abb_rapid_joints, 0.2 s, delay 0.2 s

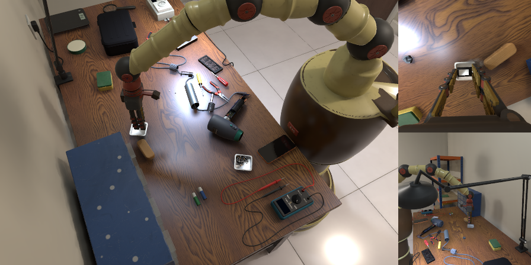R joints 23 55 20 54 0 50 7, 736 -297 70, 1 -1 -100, 50 87 0, 40. Torso joints 256. Camera 847 437 1020, -26 -50 -82, -90 44 1
MoveAbsJ [22.9,54.9,20.4,53.9,-0.1,49.8,6.9], vmax, fine, tool0;
g_MoveTo 40.0;
Set_torso [255.7];

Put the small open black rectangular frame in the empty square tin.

MoveAbsJ [22.8,55.9,20.3,53.3,-0.1,49.5,6.9], vmax, fine, tool0;
g_MoveTo 30.4;
